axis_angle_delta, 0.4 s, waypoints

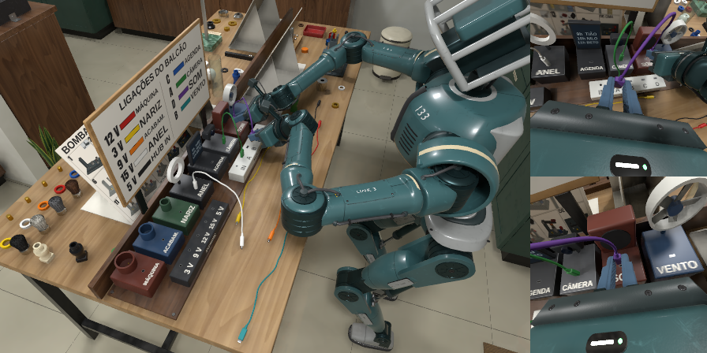R 679 -120 97, 80 0 -60, 0 -100 0, 12. L 549 40 179, 75 -27 -60, -34 -94 0, 16. Base. Camera 247 817 886, 22 -64 -73, -94 -33 0

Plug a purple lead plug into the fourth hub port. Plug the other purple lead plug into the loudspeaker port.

right position: -0.1 0.0 -0.1; rotation: -0.73 -0.04 0.68 0.1; gripper: 0.0
left position: 0.0 0.0 0.0; gripper: 0.0
base: 0.0 0.0 0.0
